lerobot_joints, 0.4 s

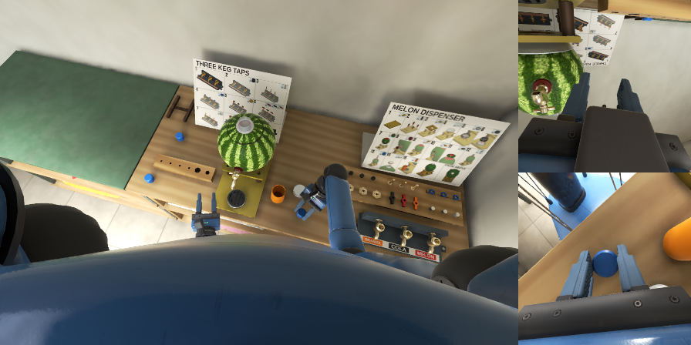R joints 1 1 73 21 -100 40, 333 -141 55, -40 36 -84, 66 75 0, 35. L joints -40 -32 80 -113 -56 -52, 338 224 130, 97 19 -12, -17 98 14, 40. Torso joints 839. Base. Camera 90 6 962, 40 4 -91, 9 -100 0
{"right_j1.pos": 0.8, "right_j2.pos": 1.5, "right_j3.pos": 73.4, "right_j4.pos": 20.9, "right_j5.pos": -100.1, "right_j6.pos": 39.9, "right_grip.pos": 37, "left_j1.pos": -39.5, "left_j2.pos": -32.0, "left_j3.pos": 80.3, "left_j4.pos": -113.2, "left_j5.pos": -56.4, "left_j6.pos": -51.8, "left_grip.pos": 43, "t1.pos": 839.3, "forward.pos": 0.0, "left.pos": 0.0, "turn_left.pos": 0.0}

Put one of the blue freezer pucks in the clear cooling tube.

{"right_j1.pos": -2.2, "right_j2.pos": 0.5, "right_j3.pos": 86.5, "right_j4.pos": 22.4, "right_j5.pos": -105.2, "right_j6.pos": 59.4, "right_grip.pos": 32, "left_j1.pos": -39.4, "left_j2.pos": -32.0, "left_j3.pos": 80.3, "left_j4.pos": -113.3, "left_j5.pos": -56.3, "left_j6.pos": -51.7, "left_grip.pos": 43, "t1.pos": 839.4, "forward.pos": -0.1, "left.pos": 0.0, "turn_left.pos": 0.0}
